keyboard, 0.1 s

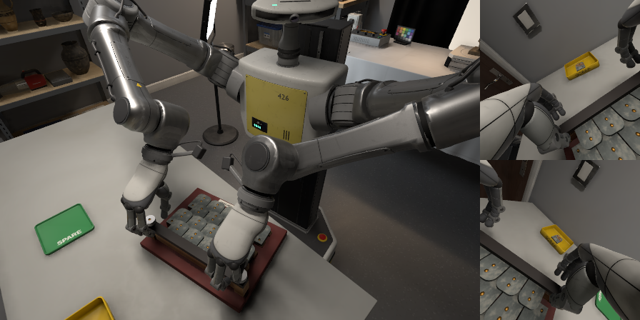R -209 501 389, 0 100 0, -54 0 -84, 34, tips 14 25 134, 26 76 136, 6 75 136, -11 43 72. L -37 502 278, -2 100 0, 54 1 84, 34, tips 14 -26 134, 25 -76 135, 7 -76 135, -11 -44 71. Base. Camera 589, -2 64 77, 100 4 0

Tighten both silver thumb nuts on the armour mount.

R> f4 L> f4 w1
